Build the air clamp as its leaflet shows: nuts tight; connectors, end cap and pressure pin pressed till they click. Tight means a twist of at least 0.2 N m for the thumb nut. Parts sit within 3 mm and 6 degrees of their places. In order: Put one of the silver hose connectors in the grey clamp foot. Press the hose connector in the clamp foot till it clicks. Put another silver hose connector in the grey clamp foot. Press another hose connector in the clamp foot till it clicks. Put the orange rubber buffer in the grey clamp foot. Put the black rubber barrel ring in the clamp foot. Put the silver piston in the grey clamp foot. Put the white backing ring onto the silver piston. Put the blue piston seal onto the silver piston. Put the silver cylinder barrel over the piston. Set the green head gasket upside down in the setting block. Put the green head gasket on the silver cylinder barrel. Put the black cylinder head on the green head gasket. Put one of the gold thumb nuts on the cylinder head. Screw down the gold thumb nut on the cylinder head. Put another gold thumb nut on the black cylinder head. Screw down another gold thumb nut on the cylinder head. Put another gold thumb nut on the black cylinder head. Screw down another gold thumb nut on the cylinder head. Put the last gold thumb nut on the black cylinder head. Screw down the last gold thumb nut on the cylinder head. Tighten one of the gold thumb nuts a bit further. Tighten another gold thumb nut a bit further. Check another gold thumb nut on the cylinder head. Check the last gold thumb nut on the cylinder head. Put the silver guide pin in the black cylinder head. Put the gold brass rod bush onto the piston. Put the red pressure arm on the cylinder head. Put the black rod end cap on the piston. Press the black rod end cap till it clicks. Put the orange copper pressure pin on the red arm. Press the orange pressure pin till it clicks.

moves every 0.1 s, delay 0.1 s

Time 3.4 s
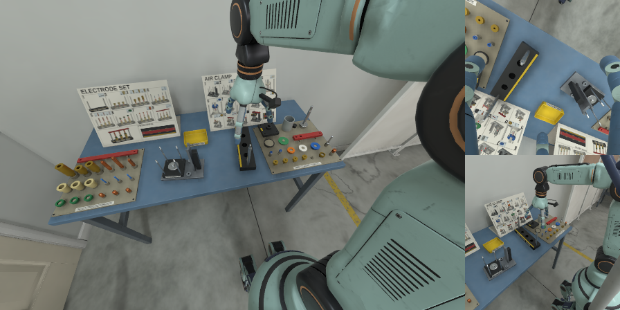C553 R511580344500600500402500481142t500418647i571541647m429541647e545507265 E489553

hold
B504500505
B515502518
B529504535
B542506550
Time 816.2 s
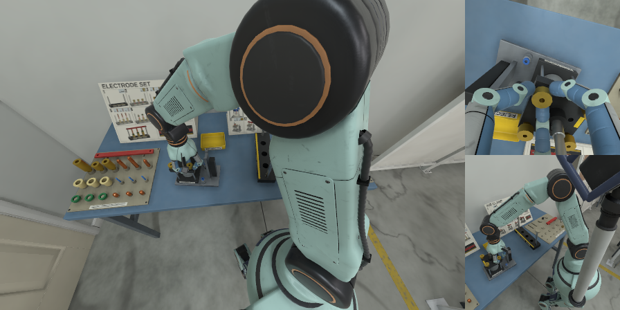C554 R458628327500600500402501520022t500481647i516509647m482510647e515517285 E476554

R500500500500510500500t500509496i490494494m512493495
R500500501500523500500t500513494i486492491m516491492
R500500501500536500500t500512495
R500500500500547500500
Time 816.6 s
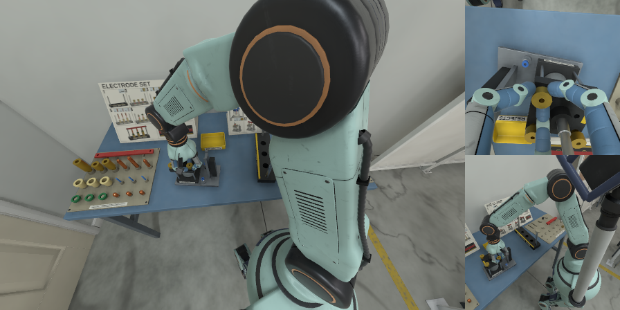C554 R458628327500600499409501542019t500482646i515507646m484510646e515517285 E476554

R500500500500552500500t500512495i485493492m514489492
R500500500500553500500t500514493i483491490m516488490
R500500500500545500500t500515493i481490489m518486489
R500500500500534500500i481490488
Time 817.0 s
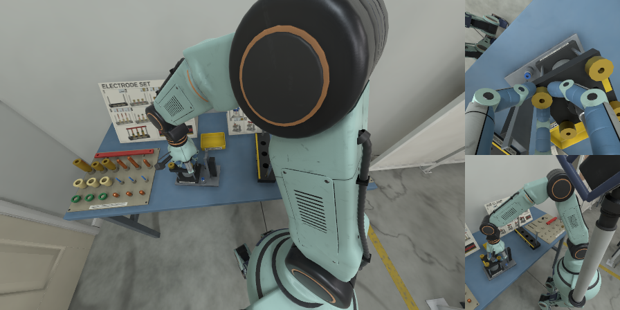C554 R457629328500600499470501595019t500483646i514507646m485510646e515517285 E476554

R500499499500520500500m518486488
hold
R501500499500501500500
hold
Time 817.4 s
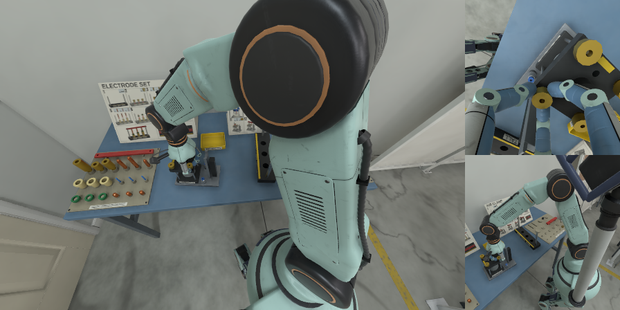C554 R457629327500600499488501599018t500483646i514508646m484510646e515517285 E476554

R500499499500500500500
hold
Rt500510495i486493492m513489492
R501500499t500503499i496498498m504497498
Rt500499500i501501500m499501500
Rt500497500i503501500m497501500
Rt500494500i505503500m496502500
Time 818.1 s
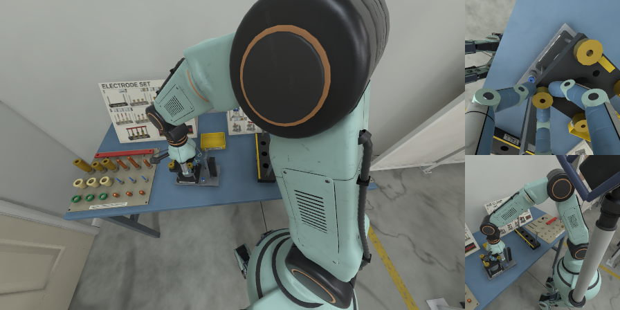C554 R458628327500600499488501599021t500482646i516509646m484511646e515517285 E476554

R500500500t500493500i506504500m494502500
Rm496501500
Ri503502500
R500500500500495500500
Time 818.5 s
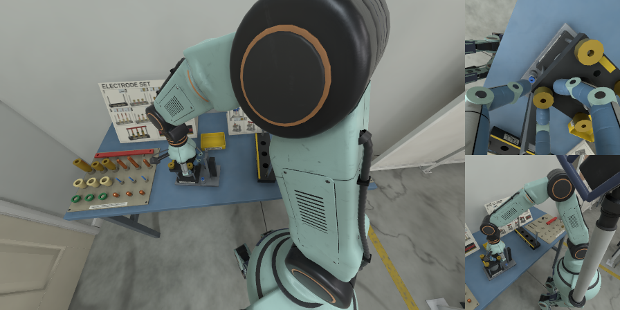C554 R458628327500600499488501599035t500475646i522513647m478513646e515517285 E476554

R500500500500475500500
R499500500500455500500
R499500501500446500500
R500500501500445500500
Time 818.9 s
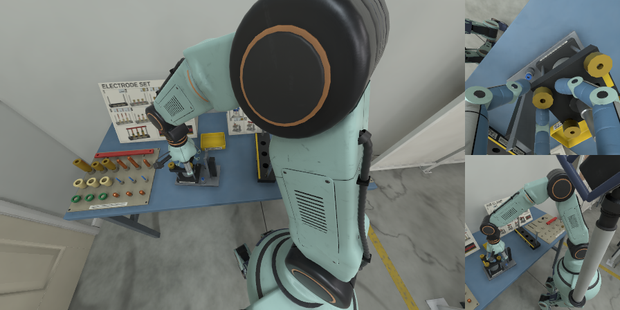C554 R457628327500600499454501589036t500474646i523513646m478513646e515517285 E476554

R501500500500445501500
R500499500500450501500
R500499500500470500500
R500500500500490499500
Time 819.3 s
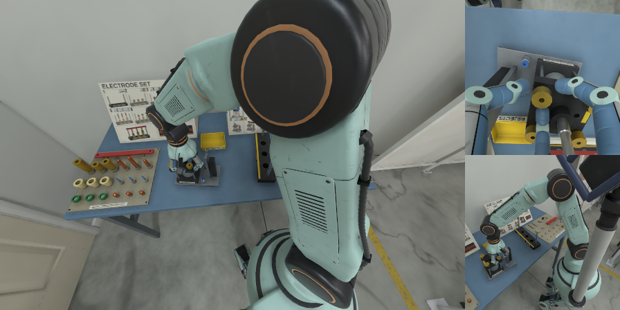C554 R458628328500600500404500528036t500474646i523513646m478513646e516517285 E476554

hold
hold
Rt500504500i496498500m504498500
hold
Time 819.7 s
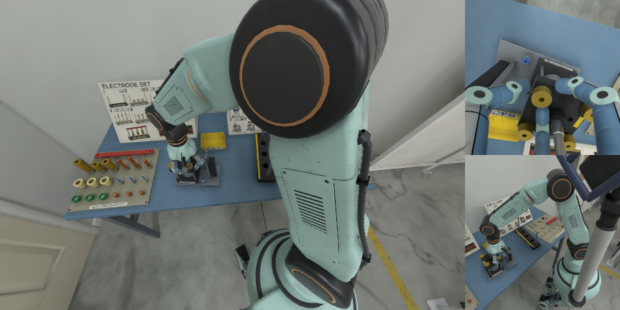C554 R458628328500600500402501519035t500474646i523513646m478513646e515517285 E476554

Rt500504500i496498500m504498500
Rt500504500i496498500m504497500
Rt500504500i496497500m504497500
Rt500504500i496497500m504497500
